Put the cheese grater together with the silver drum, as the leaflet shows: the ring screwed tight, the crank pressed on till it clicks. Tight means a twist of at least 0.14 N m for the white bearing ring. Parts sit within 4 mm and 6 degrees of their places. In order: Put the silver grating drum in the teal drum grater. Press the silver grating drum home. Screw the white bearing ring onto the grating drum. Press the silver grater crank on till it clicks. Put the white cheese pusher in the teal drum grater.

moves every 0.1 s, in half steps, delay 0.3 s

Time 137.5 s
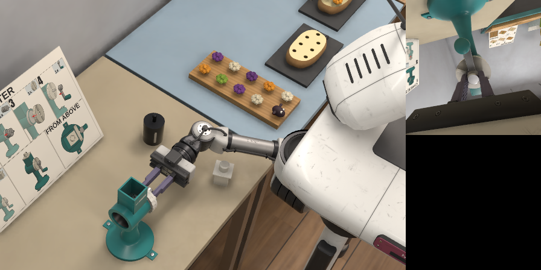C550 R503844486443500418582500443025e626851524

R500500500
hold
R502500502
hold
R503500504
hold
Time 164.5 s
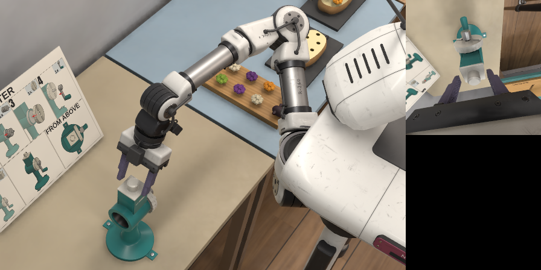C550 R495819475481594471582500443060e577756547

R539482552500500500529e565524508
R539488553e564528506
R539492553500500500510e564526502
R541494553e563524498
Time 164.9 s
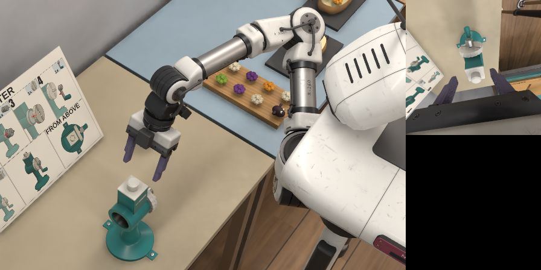C550 R500813483480594471582500443081e587757548

R543496553500500498505e563526498
R541500555e560528496
R534504550e552522494
R528504537e540518494
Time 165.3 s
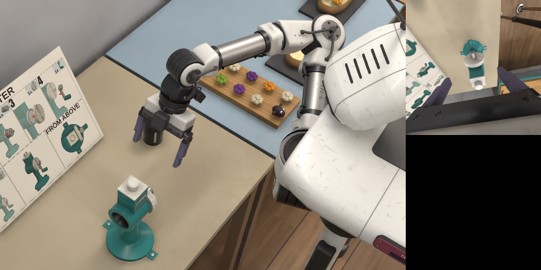C550 R508810494480594471582500443105e601762549

R519502523502500500500e524510495
hold
hold
hold
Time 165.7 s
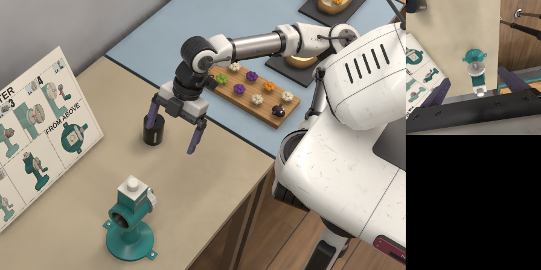C550 R515811504481594471582499443110e611767548

hold
hold
hold
hold
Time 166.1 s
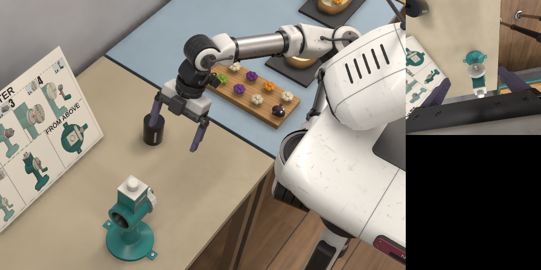C550 R516811505481594471582500443110e613768548

hold
hold
hold
hold
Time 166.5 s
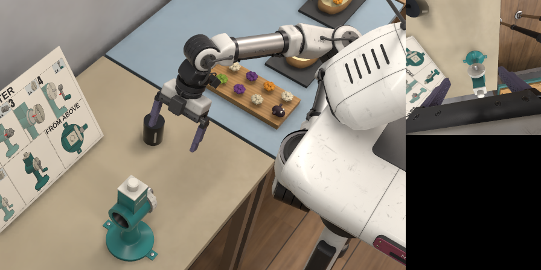C550 R516811505481594471582500443110e613768548

hold
hold
hold
hold
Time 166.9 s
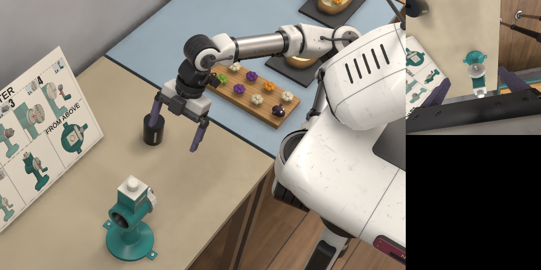C550 R516811505481594471582500443110e613768548

done
